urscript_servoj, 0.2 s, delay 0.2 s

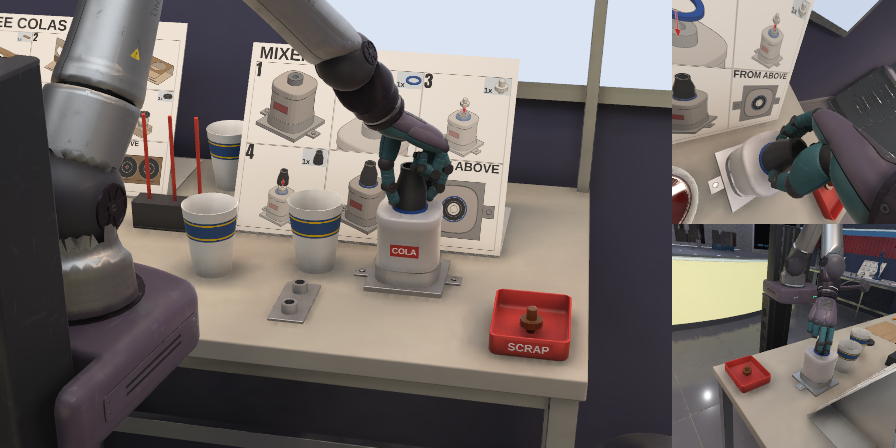R joints 3 35 -19 101 -18 12 42, 580 -196 133, 0 1 -100, 75 -66 -1, 37, tips 14 21 124, 24 73 126, 6 73 125, -10 42 56, -22 42 51. Torso joints 701. Base. Camera -789 -616 724, 85 33 -41, 36 -93 0
servoj([0.0595, 0.6124, -0.3269, 1.7615, -0.3136, 0.2110, 0.7385])
rq_move(156)
set_thumb([0.014, 0.021, 0.124])
set_index([0.024, 0.073, 0.126])
set_middle([0.006, 0.073, 0.125])
set_ring([-0.010, 0.042, 0.056])
set_little([-0.022, 0.042, 0.051])
set_torso([0.701])
set_base([0.000, 0.000, 0.0000])

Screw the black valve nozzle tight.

servoj([-0.3037, 0.8342, -0.7084, 1.5432, -0.1809, 0.7148, 1.4223])
rq_move(195)
set_thumb([0.017, 0.042, 0.119])
set_index([0.023, 0.062, 0.123])
set_middle([0.006, 0.064, 0.123])
set_ring([-0.010, 0.042, 0.057])
set_little([-0.021, 0.042, 0.051])
set_base([0.000, 0.000, 0.0001])
